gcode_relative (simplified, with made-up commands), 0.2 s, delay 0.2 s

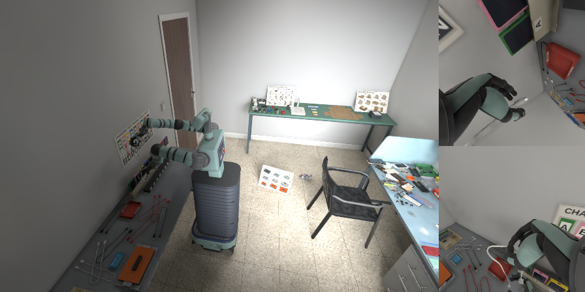R 515 249 1285, -21 69 -69, 98 19 -11, 0, tips 14 34 90, 16 45 91, 5 38 54. L 510 261 997, -29 94 -19, -96 -29 0, 29, tips 13 -19 104, 18 -60 105, 4 -60 105. Base. Camera -353 1381 2147, 18 -81 -55, -98 -21 -1

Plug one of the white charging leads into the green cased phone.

T1 G91 G1 X-0.3 Y-0.1 Z0.1
